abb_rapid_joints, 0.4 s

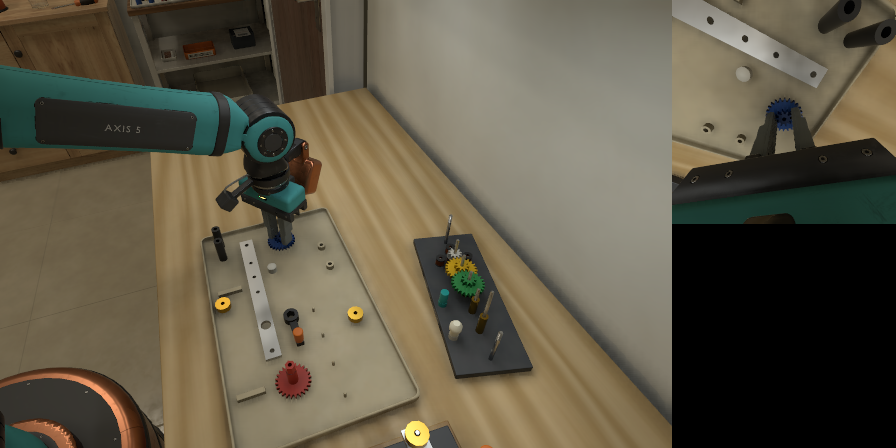R joints -20 6 108 0 67 -26, 650 219 824, 0 0 -100, -72 69 0, 22. Camera 674 -363 1381, 10 72 -69, 98 -18 -4
MoveAbsJ [-20.4,5.8,107.6,0.0,66.6,-25.8], vmax, fine, tool0;
g_MoveTo 21.5;

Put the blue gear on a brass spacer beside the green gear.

MoveAbsJ [-19.4,5.5,104.3,0.0,70.3,-26.9], vmax, fine, tool0;
g_MoveTo 0.0;
